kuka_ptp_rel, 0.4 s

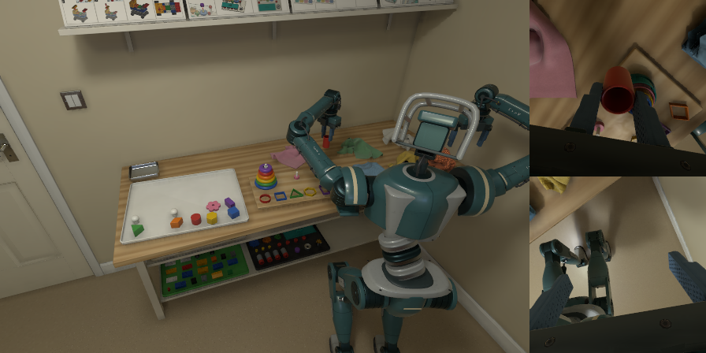R joints 0 122 39 114 -44 106 -137, 285 -303 289, 0 0 -100, 0 -100 0, 110. L joints -66 147 81 73 -72 100 -11, 538 209 186, 1 0 -100, -77 -63 0, 35. Torso joints 254. Base. Camera -792 504 909, 81 1 -59, 1 -100 -1

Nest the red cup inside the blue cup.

R: PTP_REL {A1 0.03, A2 0.22, A3 0.12, A4 -0.24, A5 0.19, A6 0.13, A7 -0.04}
L: PTP_REL {A1 5.07, A2 -3.94, A3 -5.59, A4 8.01, A5 4.16, A6 -2.89, A7 2.51}
L: GRIP(30.2)
SET_torso({t1 -1.5})
